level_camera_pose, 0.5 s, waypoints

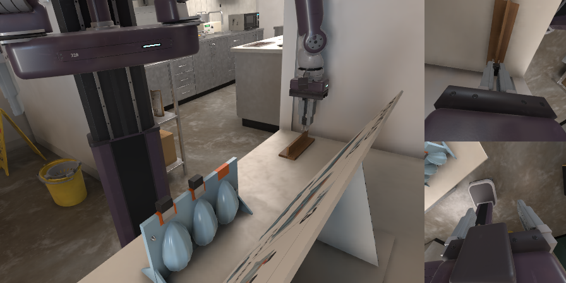R -343 102 350, 0 100 0, -88 0 -47, 94. L 259 311 744, 0 100 0, -77 0 63, 13. Base. Camera 388, -3 44 90, 100 7 0
R414526337500600500412500453094 L565578436500600500423500563013 B500500500

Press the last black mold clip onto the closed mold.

L544561411500600500423500563000
